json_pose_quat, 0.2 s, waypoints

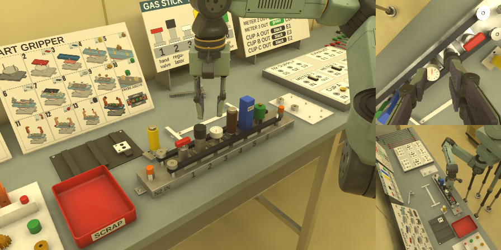R 579 67 163, 0 -1 -100, 67 74 -1, 31. Base. Camera 96 460 526, 69 -47 -55, -58 -81 -4
{"arm": {"position": [0.579, 0.067, 0.163], "rotation": [0.001, 0.359, 0.933, -0.005], "gripper": 0.031}, "base": [0.000, 0.000, 0.000]}

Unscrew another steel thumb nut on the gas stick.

{"arm": {"position": [0.575, 0.125, 0.152], "rotation": [0.000, 0.474, 0.881, 0.000]}}
